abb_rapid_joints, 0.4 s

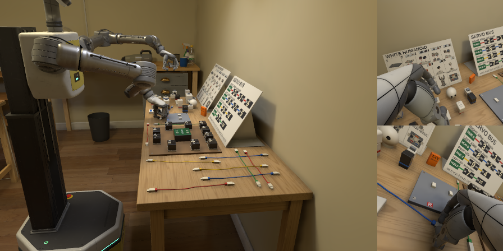R joints 81 -1 -100 91 47 -92 135, 516 196 766, 0 0 -100, 95 -31 0, 0, tips 18 39 122, 19 63 123, 7 47 74, -11 45 65. L joints 25 95 -24 104 106 -46 23, 599 497 1010, -1 -42 -91, -100 1 0, 16, tips 16 -28 122, 18 -74 123, 7 -47 80, -11 -43 71. Torso joints 680. Base. Camera 483 -1322 1285, 12 93 -35, 99 -13 1
T_ROB_R: MoveAbsJ [81.0,-0.8,-100.3,90.9,47.2,-92.2,135.4], vmax, fine, tool0;
T_ROB_R: g_MoveTo 0.0;
T_ROB_R: Set_thumb [17.8,39.2,121.9];
T_ROB_R: Set_index [19.4,62.6,122.6];
T_ROB_R: Set_middle [7.0,47.0,73.6];
T_ROB_R: Set_ring [-10.7,44.9,65.5];
T_ROB_L: MoveAbsJ [25.1,94.8,-24.1,104.1,105.8,-45.7,22.8], vmax, fine, tool0;
T_ROB_L: g_MoveTo 16.3;
T_ROB_L: Set_thumb [15.9,-27.7,122.2];
T_ROB_L: Set_index [17.5,-73.7,123.3];
T_ROB_L: Set_middle [6.8,-46.9,80.5];
T_ROB_L: Set_ring [-10.6,-43.4,71.1];
Set_torso [679.6];
Set_base [0.0,0.0,0.0];

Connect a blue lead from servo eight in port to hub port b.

T_ROB_R: MoveAbsJ [82.9,0.6,-97.4,93.4,48.8,-94.4,134.3], vmax, fine, tool0;
T_ROB_R: Set_thumb [18.9,51.9,117.4];
T_ROB_R: Set_index [21.2,51.1,117.3];
T_ROB_R: Set_middle [7.0,47.0,73.1];
T_ROB_R: Set_ring [-10.7,44.8,64.0];
T_ROB_L: MoveAbsJ [25.0,94.9,-24.1,104.2,105.8,-45.6,22.8], vmax, fine, tool0;
T_ROB_L: Set_thumb [16.1,-28.0,121.6];
T_ROB_L: Set_index [17.4,-73.8,123.4];
T_ROB_L: Set_middle [6.8,-46.9,80.6];
T_ROB_L: Set_ring [-10.5,-43.1,71.6];
Set_base [-0.1,0.2,0.0];
